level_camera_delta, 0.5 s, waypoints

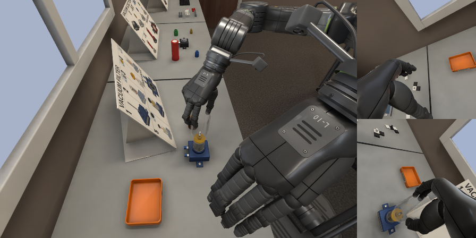R 53 407 374, 0 100 0, -71 0 -70, 49, tips 15 15 125, 24 79 126, 6 79 125, -10 42 56, -22 42 51. L 95 257 112, 0 100 0, 91 0 42, 96, tips 15 12 123, 21 -106 124, 4 -106 125, -13 -107 122, -28 -104 102. Camera 1457, -2 74 67, 100 3 0

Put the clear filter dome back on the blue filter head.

R502548501500500500485t501521497i499489499m500490498r500500500l500500500
